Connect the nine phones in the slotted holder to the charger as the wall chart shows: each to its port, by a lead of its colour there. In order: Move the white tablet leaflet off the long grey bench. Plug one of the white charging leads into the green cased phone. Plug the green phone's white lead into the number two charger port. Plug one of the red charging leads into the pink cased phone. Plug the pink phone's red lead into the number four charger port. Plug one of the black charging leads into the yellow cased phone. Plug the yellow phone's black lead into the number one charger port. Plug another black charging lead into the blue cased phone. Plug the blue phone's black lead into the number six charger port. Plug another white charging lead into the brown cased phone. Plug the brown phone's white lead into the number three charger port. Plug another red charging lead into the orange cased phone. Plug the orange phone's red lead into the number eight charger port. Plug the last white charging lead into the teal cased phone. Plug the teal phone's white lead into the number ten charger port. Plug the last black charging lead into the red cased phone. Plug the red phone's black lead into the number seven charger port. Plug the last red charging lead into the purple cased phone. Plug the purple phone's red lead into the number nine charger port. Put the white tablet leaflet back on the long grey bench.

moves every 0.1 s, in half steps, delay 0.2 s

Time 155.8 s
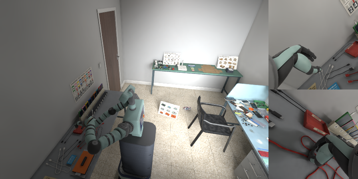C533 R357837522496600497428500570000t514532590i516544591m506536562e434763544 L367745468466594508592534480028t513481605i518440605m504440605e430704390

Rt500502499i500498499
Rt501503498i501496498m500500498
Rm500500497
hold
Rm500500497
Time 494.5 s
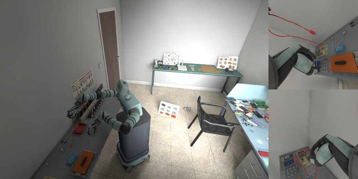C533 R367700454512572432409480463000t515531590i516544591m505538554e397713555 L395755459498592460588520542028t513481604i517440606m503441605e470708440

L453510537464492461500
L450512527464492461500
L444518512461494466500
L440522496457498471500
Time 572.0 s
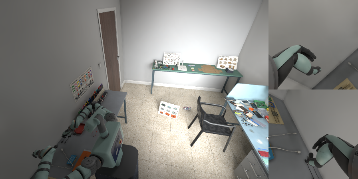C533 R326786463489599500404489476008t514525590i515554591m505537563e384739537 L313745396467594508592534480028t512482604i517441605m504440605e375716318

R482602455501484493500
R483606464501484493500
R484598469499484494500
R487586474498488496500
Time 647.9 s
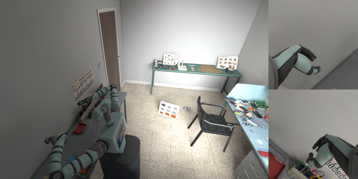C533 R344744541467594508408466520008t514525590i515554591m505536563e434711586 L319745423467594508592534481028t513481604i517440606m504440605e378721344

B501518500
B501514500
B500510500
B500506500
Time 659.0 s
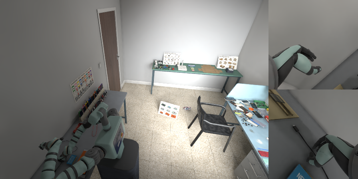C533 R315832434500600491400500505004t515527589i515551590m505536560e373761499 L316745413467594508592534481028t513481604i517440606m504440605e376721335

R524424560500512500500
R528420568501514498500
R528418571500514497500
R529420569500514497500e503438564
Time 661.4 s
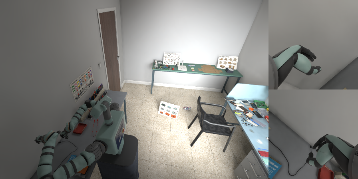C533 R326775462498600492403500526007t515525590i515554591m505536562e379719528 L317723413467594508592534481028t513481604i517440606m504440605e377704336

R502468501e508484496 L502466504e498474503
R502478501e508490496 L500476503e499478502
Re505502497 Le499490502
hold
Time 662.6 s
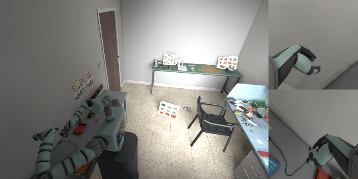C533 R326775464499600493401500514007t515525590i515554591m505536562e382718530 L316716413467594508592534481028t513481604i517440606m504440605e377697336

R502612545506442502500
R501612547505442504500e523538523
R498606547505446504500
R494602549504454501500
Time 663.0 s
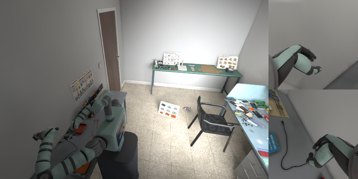C533 R326802475500600498405500468007t515525590i515554591m505536562e390732539 L316716414467594508592534481028t513481604i517440606m504440605e377697336

R491592547502460501500
R490568538500470503500
R492540527502480504500
R496518515
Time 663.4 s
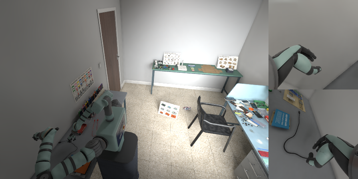C533 R324823484500600500419500441007t515525590i515554591m505536562e389736535 L316716414467594508592534481028t513481604i517440606m504440605e377697336

Re496500492
hold
hold
hold
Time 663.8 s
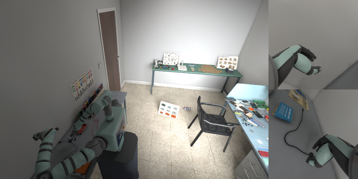C533 R323825486499600501422500438007t515525590i515554591m505536562e389736533 L316716413467594508592534481028t513481604i517440606m504440605e377697336

R503496500
R507506495
R514522486500502500500
R519532482500504500500
R518532484500504500500
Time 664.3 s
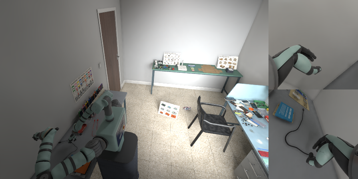C533 R324828485499600501421500438007t515525590i515554591m505536562e389738532 L316716414467594508592534481028t513481604i517440606m504440605e377697336

R513528490
R507526495
R503518500
hold
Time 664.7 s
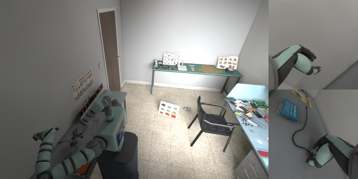C533 R326836482499600501420500439007t515525590i515554591m505536562e390744528 L316716413467594508592534481028t513481604i517440606m504440605e377697336

hold
hold
R504496501t500505500i501495500
hold
hold
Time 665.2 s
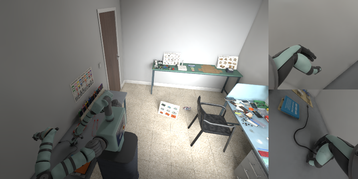C533 R326837482499600501420500439007t515525590i515554591m505536562e390744527 L316716413467594508592534481028t513481604i517440606m504440605e377697336

Ri500495500
Rt500502500
Rt500502500i501495500
Rt500503500i501495500
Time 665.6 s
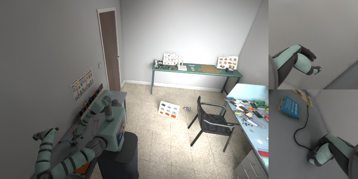C533 R326837482499600501420500439000t515530590i515547592m505536562e390744527 L316716413467594508592534481028t513481604i517440606m504440605e377697336

R504498501t500504500i501495499
R504502501t500504500i500496499
R504504501t500504500i500496499
R504506501t500502499i500498499
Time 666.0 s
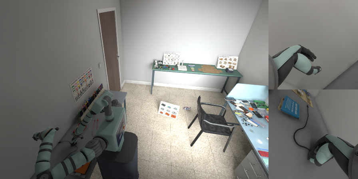C533 R326837482499600501420500440000t515532591i516543592m505536562e390745527 L316716413467594508592534481028t513481604i517440606m504440605e377697336

Rt501504498i501496498m500500498
Rm500500497
R504506501i501496498
Rm500500497
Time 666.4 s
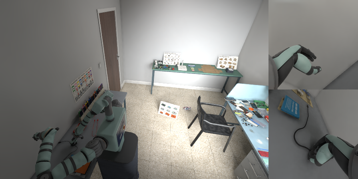C533 R326837482499600501420500440000t515532590i516543591m505536561e390745526 L317716413467594508592534481028t513481604i517440606m504440605e377697336

hold
Rm500500497
hold
Rm500500498
R503494500m500501498
R506490499502500501500
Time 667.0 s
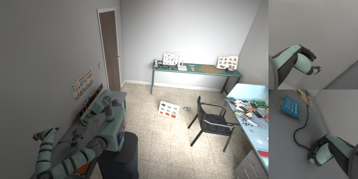C533 R326837482499600501420500440000t515532590i517542591m505536556e390745526 L317716413467594508592534481028t513481604i517440606m504440605e377697336

R505484497t500504498
R504474495500502500500
R503460490497504500500e495480516
R499442482492508501500e497476523
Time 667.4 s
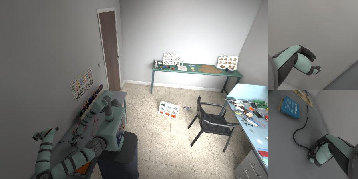C533 R326835482499600501420500440000t515532591i517543592m505537554e390743528 L316716413467594508592534481028t513481604i517440606m504440605e377697336

R494424469489512501500
R489408453487514500500
R486404440480520499500
R481408434470530502500
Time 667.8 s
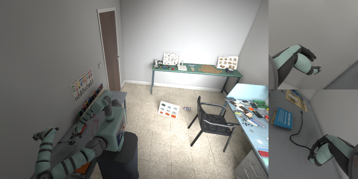C533 R324821476498600495416496446000t515532590i517543592m505537554e389738533 L316716414467594508592534481028t513481604i517440606m504440605e377697336

R479414430466536501500
R479416424466536501500
R475418419468534502500
R473422415469534504500e492522443
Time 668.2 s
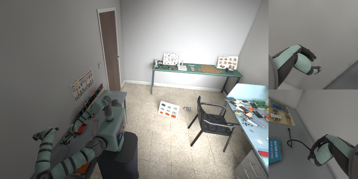C533 R319801460494597475406486469000t515532590i517543592m505537554e390741531 L316716413467594508592534481028t513481604i517440606m504440605e377697336

R474426410469532504500e489516430
R474430408472528503500
R472432406475528503500
R473434405475528503500
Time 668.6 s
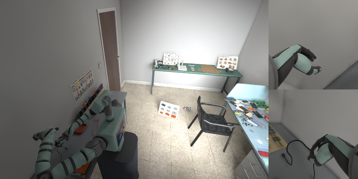C533 R312784440484588456402481497000t515532590i517542592m505537554e387744517 L316716413467594508592534481028t513481604i517440606m504440605e377697336

R477436410475526503500e493482400
R481440421478524503500e489458414
R486436440483518502500e482442439
R495432468e478436473
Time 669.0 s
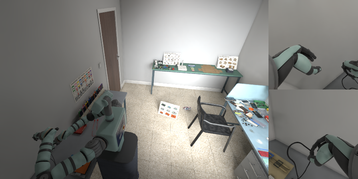C533 R305770420473579444404481520000t515532591i517542592m505537554e385739496 L316716413467594508592534481028t513481604i517440606m504440605e377697336

R500428490499502502500e478432498
R500422503e481432508
R501412508e486440512
R501394511e489440514
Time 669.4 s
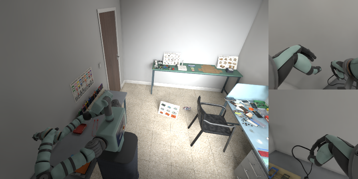C533 R303755413469575442405482527000t515532590i517542592m505537554e380725495 L316716413467594508592534481028t513481604i517440606m504440605e377697336

R500382516e490438513
R500376523e491438511
R498374529e496434515
R495376535
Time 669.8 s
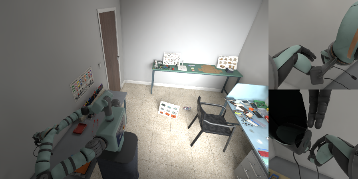C533 R302735415469575442405482527000t515532590i517542592m505537554e378715497 L316716413467594508592534481028t513481604i517440606m504440605e377697336

R495376539
R495374542
R494374546
R494376549
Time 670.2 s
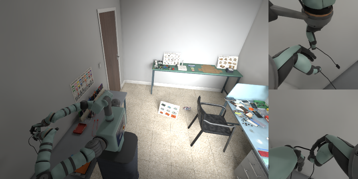C533 R300704424469575442405482527000t515532590i517542592m505537554e378697501 L316716413467594508592534481028t513481604i517440606m504440605e377697336

R493376551
R494374549
R494384543
R495404535
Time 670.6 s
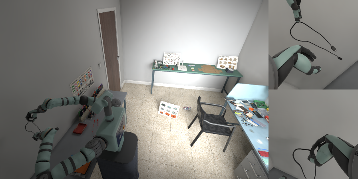C533 R298681433469576442405482527000t515532590i517542592m505537554e381686501 L316716413467594508592534481028t513481604i517440606m504440605e377697336

R499420527
R502452517
R505484507
hold
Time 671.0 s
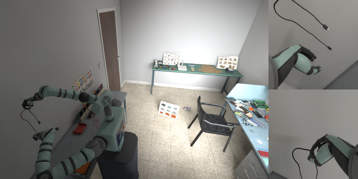C533 R297657441470575442405483526000t515532591i517542591m505537554e390668487 L316716413467594508592534481028t513481604i517440606m504440605e377697336

hold
hold
hold
hold
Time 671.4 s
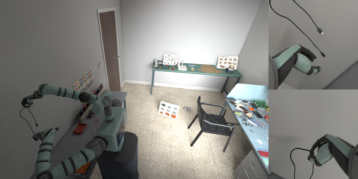C533 R297657441469575442405482527000t515532591i517542591m505537554e390668487 L316716414467594508592534481028t513481604i517440606m504440605e377697336

hold
hold
hold
hold
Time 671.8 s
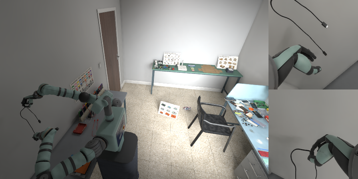C533 R297657441469575442405482527000t515532591i517542591m505537554e390668487 L316716413467594508592534481028t513481604i517440606m504440605e377697336

hold
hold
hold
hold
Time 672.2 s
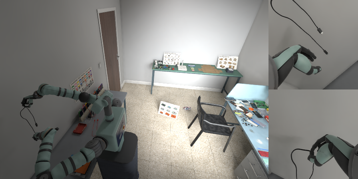C533 R297657441469575442405482527000t515532591i517542591m505537554e390668487 L316716413467594508592534481028t513481604i517440606m504440605e377697336

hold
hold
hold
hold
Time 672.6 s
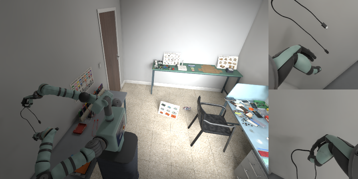C533 R297657441469575442405482527000t515532591i517542591m505537554e390668487 L316716413467594508592534481028t513481604i517440606m504440605e377697336

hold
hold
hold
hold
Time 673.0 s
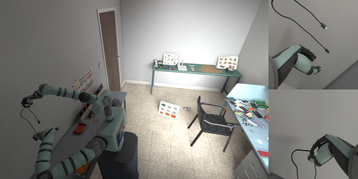C533 R297657441469575442405482527000t515532591i517542591m505537554e390668487 L316716413467594508592534481028t513481604i517440606m504440605e377697336

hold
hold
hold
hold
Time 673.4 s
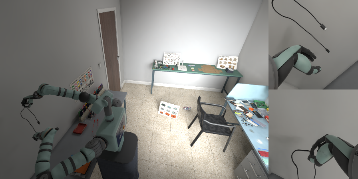C533 R297657441469575442405482527000t515532591i517542591m505537554e390668487 L316716413467594508592534481028t513481604i517440606m504440605e377697336

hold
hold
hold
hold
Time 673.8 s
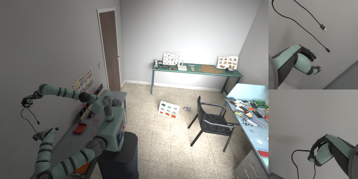C533 R297657441469575442405482527000t515532591i517542591m505537554e390668487 L316716413467594508592534481028t513481604i517440606m504440605e377697336

L503494512491498498500
L506490525480496497500
L506488541468496495500
L505484555459494493500
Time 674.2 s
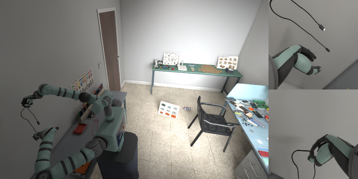C533 R297657441469575442405482527000t515532591i517542591m505537554e390668487 L317715415468595501593532480028t513481604i517440606m504440605e373696340

L507486562452492493500
L508488560449492493500
L510490559447492493500
L508494557447492493500
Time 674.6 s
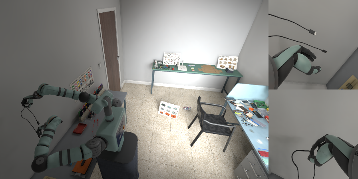C533 R296657441469575442405482527000t515532590i517542591m505537554e390668487 L317713426474591467595518476028t513481604i517440606m504440605e361687362

L502498552449492493500
L495502547449492493500
L480508541448494497500e504476608
L462514531449498503500e504496598
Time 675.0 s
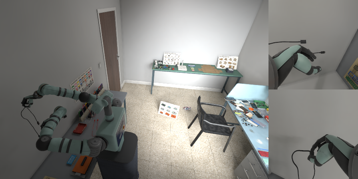C533 R297657441469575442405482527000t515532590i517542591m505537554e391668487 L317713437482571432597503478028t513481604i517440606m504440605e359677388

L442520518453500508500e493534576
L434526506457502509500
L446524498467502507500
L464518494478502505500
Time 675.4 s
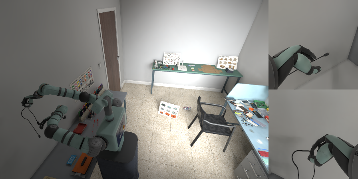C533 R297657442469575442405482527000t515532590i517542591m505537554e390668487 L305716441482541411598499480028t513481604i517440606m504440605e358682406

L484508495489502504500
hold
hold
hold
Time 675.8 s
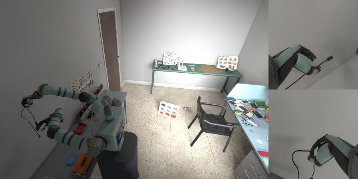C533 R296657441469575442405482527000t515532590i517542591m505537554e390668487 L300718440480531407598500479028t513481604i517440606m504440605e357687409

hold
hold
L500498500
hold
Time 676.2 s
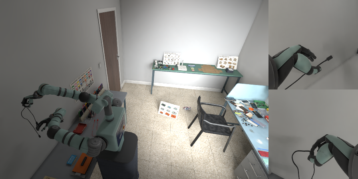C533 R297657441469575442405482527000t515532590i517542591m505537554e390668487 L300718440480531407598500479028t513481604i517440606m504440605e357687409

L504498501
hold
hold
hold
L501514496500496500500
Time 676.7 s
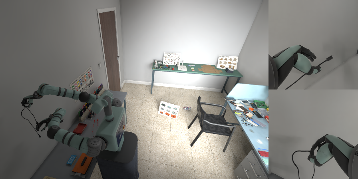C533 R297657441469575442405482527000t515532590i517542591m505537554e390668487 L300718440480531407598500479028t513481604i517440606m504440605e357687409

L497530490500492500500
L494540485500488500500
L495544481500488500500
L496534479
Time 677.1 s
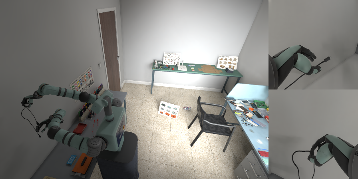C533 R297657441469575442405482527000t515532590i517542591m505537554e390668487 L299723439484531406599500483028t513481604i517440606m504440605e357691410

L499522479
L501508486
L502500494
hold
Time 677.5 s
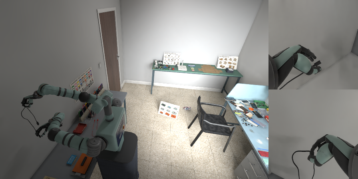C533 R296657441469575442405482527000t515532590i517542591m505537554e390668487 L297730434488531406599500487028t513481604i517440606m504440605e356694408

hold
hold
hold
L506496502
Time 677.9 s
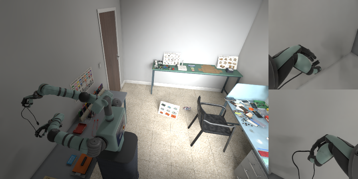C533 R297657441469575442405482527000t515532590i517542591m505537554e390668487 L297731434488531406599500487028t513481604i517440606m504440605e356694408

L507496501
hold
hold
hold
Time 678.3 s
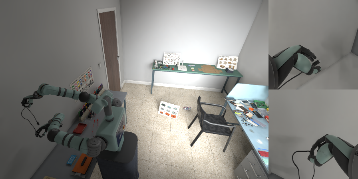C533 R297657441469575442405482527000t515532590i517542591m505537554e390668487 L298731434488531406599500487028t513481604i517440606m504440605e356694408

L503496500i500502500
L502496501t500495499i500504499m500502499
R506498502 Lt500498500i500503500m500502500
Lt500496500i500505500m500505500
hold
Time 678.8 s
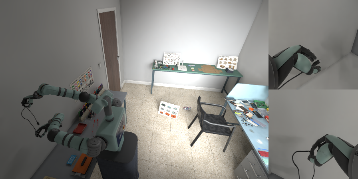C533 R297657441469575442405482527000t515532590i517542591m505537554e390668487 L297730434488531406599500487023t513478604i517443605m504442605e356694408

Lt500497500i500505500m500505500
Lt500497500i500505500m500505500
Lt500497500i500505500m500505500
Lt500497500i500506500m500505500
